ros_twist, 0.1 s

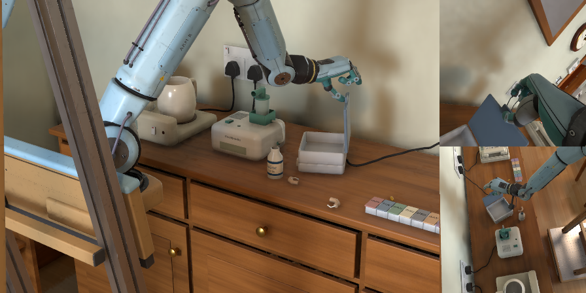R 862 -288 1062, 53 -31 -79, 68 -40 61, 28, tips 15 17 124, 15 76 125, 6 43 74, -10 41 66, -21 39 60. Camera -698 -1053 1641, 73 56 -39, 60 -80 -3

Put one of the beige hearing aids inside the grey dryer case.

twist: {linear: {x: 0.000, y: 0.000, z: 0.000}, angular: {x: 0.00, y: 0.00, z: 0.00}}
gripper: {position: 0.027}
thumb: {thumb_x: 0.000, thumb_y: 0.000, thumb_z: 0.000}
index: {index_x: 0.000, index_y: 0.000, index_z: 0.000}
middle: {middle_x: 0.000, middle_y: 0.000, middle_z: 0.000}
ring: {ring_x: 0.000, ring_y: 0.000, ring_z: 0.000}
little: {little_x: 0.000, little_y: 0.000, little_z: 0.000}
